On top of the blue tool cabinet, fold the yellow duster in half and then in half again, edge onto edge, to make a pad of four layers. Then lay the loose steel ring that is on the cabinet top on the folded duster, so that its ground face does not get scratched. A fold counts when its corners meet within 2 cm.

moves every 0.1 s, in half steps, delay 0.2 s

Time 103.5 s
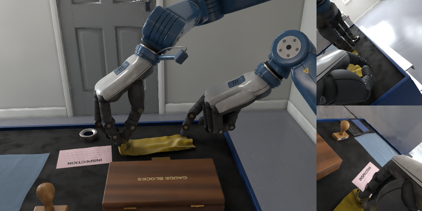C525 R477604431502600495406500467002t521557675i530581678m506580677r482582672l461584655e542547551 L536611435491600501599509493000t547389634i540344672m508443590r486446583l469447577e622608348

Rt500497500i500504500m500503500r500503500l500504500
Rm500504500r500504500l500504500 Li500504501
Rt500498500
R501496502
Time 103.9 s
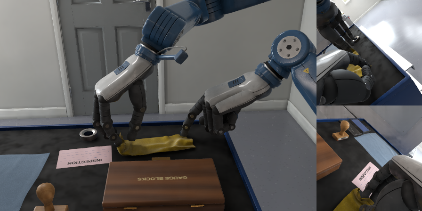C525 R477604431502600495406500467016t521547677i530585678m506585677r482586672l461589655e542547551 L536611435491600501599509493000t547389634i541344673m508443590r486446583l469447577e622608348

R501486502t500498500i500502500m500501500r500501500l500501500
R504472502
R504452502t500499500i500501500
R502440503
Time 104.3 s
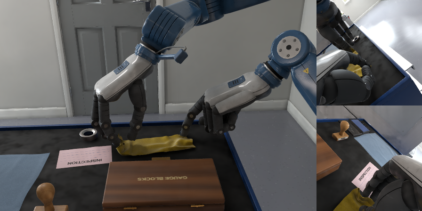C525 R477603431502600495406500467021t521545677i530588678m506588678r482588672l461591655e542546551 L536611435491600501599509493000t547389634i541344672m508443590r486446583l469447577e622608348

R501458502
Li501504502
R501498502
hold
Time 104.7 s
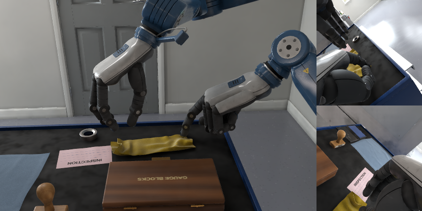C525 R477594431502600495406500467022t521545677i530588678m506588678r482588672l461591655e540543551 L536611435491600501599509493000t547389634i541344672m508443590r486446583l469447577e622608348

hold
hold
R508496502498492501500t500504500i500497500m500497500r500497500l500496500 L498478497
R514496501498482501500t500505500i500496500m500496500r500496500 L493452488i500504501
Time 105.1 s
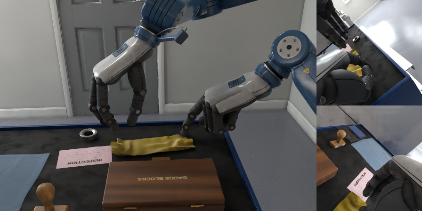C525 R477594431502600495406500467022t521545677i530588678m506588678r482588672l461591655e540543551 L536611434491600501599509494000t547389634i541344673m508443590r486446583l469447577e622608348

R520494503500474500500t500501500i500501500m500501500 L489434472498508497500i499500499
R526492501500468500500t501508498i500497499m500499500e502492520 L488434454498516497500i500497499
R528490500500466500500t500501500i500499500e502492520 L487440429499524494500i500496499
R528492500500466500500t500503499i500499500m500499500e503492521 L488446415499532494500
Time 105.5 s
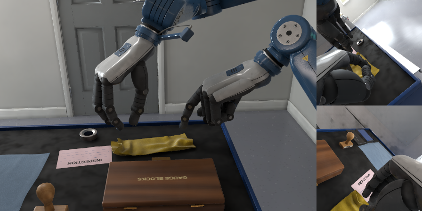C525 R480593431502600495413500450015t521550676i530586678m506587678r482585672l461588655e541542555 L534599428493600500599507488000t547389634i541346673m508443590r486446583l469447577e615603344

R528494500499464498500t501510497i500495499m500498499 L489452407500536496500
R528494500499464498500t502518494i500491497m500496498 L488458406500534496500
R527496503499464498500t501513496 L491464404501532497500
R530498504499466498500t499488504i500504502m500501502 L492470401501528497500
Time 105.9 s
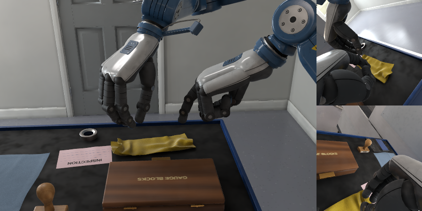C525 R486592430503600497430500429000t523562673i530580676m506583676r482584672l461588655e542540559 L531589409497600500593503463000t547389634i541344673m508443590r486446583l469447577e619589324

R531500503499466498500m500502502 L496478399500526496500e551442436
R535500501499464498500 L497484398500526496500e547450450
R538504502499464498500 L498488407498524497500
R542506501499466498500 L499490422499518498500
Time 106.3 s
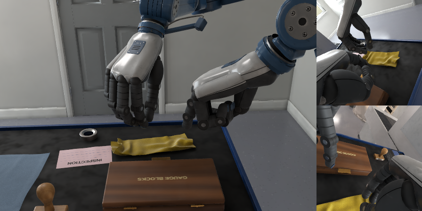C525 R492592430504600498451500413011t522551677i530583678m506583678r482584672l461588655e542540562 L530584387499600501583501444000t547389634i541344673m508443590r486446583l469447577e631575310

R545510502500466500500 L500492447499512498500
R546510504500464500500 L501494469499508498500
R546512504499464498500 L500496488
R546512504499466498500e501510493
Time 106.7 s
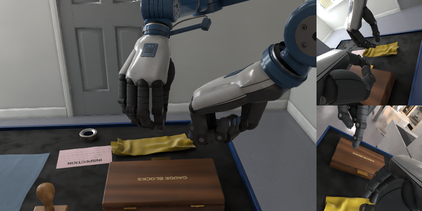C525 R501594430503600499476500403012t522550677i530583678m506584678r482584672l461588655e543543563 L530582375499600501576501435000t547389634i541344673m508443590r486446583l469447577e637569305

R548514503502466499500e500506491
R547512501502466499500
R541510500501470497500
R533508502499476498500
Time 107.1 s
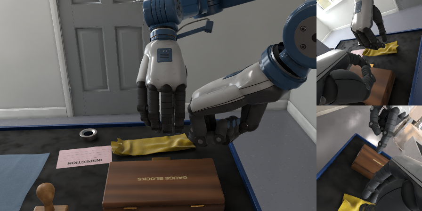C525 R511597430503600500502500400012t522550677i530583678m506584678r482584672l461588655e544544562 L529582374500600500576500435000t547389634i541344673m508443590r486446583l469447577e636569305

R521506504500486500500
R511504503502492499500
R505500502
hold
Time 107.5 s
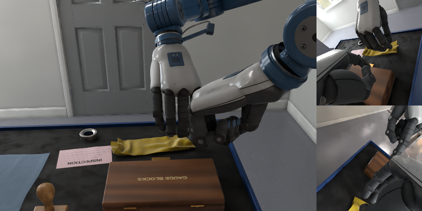C525 R515599430503600500514500401012t522550677i530583678m506584678r482584672l461588655e544546561 L529582374500600500576500435000t547389634i541344673m508443590r486446583l469447577e636569305

hold
R503504505500488500500t500497500i500503500m500503500r500502500l500502500
R502514508500474500500t500495500i500504500m500504500r500504500l500504500
R503524505500476500500
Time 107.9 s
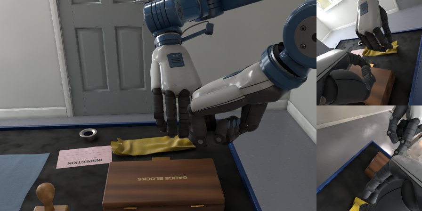C525 R515599430503600501518500402014t522549677i530584678m506584678r482585672l461588655e544546560 L529582374500600500576500435000t547389634i541344673m508443590r486446583l469447577e636569305

R502528503500484500500
R501526506500492500500
R501520506 L504496502
R503516505
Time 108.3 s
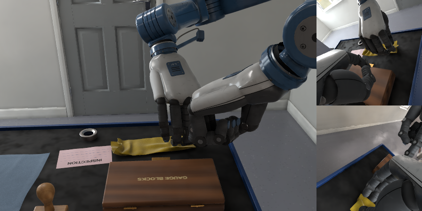C525 R515605431503600501531500405021t521545677i530587678m506587678r482588672l461591655e544550558 L529582374500600500576500435000t547389634i541344673m508443590r486446583l469447577e636569305

R502512503
R502506503
hold
hold
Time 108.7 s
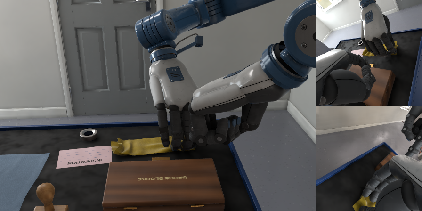C525 R515607431503600501531500405020t522545677i530587678m506587678r482588672l461591655e545551558 L530582374500600500576500435000t547389634i541344673m508443590r486446583l469447577e636569305

R500504504t500499500i500502500m500502500r500501500l500501500
R501504506
R500504509t499494500i500505500m500505500r500504500l500504500
R500504509t499495500i500503500m500503500r500502500l500501500
R500504509t499491500i500506500m500506500r500504500l500504500
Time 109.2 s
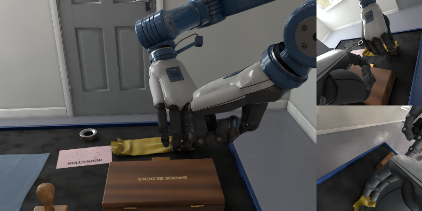C525 R515607432503600501531500405023t522545676i530590678m506590678r482590672l461593655e545551558 L530582374500600500576500435000t547389634i541344673m508443590r486446583l469447577e636569305

R500504509t500492501l500502500
R500504509t500489501i500508500m500508501r500505500l500505500e497494499
R500502509t500490501e497494499
R500502509t500486501i500508500m500508500r500505500l500505500
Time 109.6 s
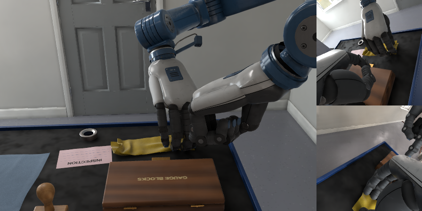C525 R515608433503600501531500405033t521541676i530595678m506596677r482595672l461597655e545550559 L530582374500600500576500435000t547389634i541344673m508443590r486446583l469447577e636569305

R500502509t500487501i501507500m500506500
R500502509t500487501i501508500r500504500l500504500
R499502507t500491501i500500501m500499500
Rt500494501i499497500m500498500
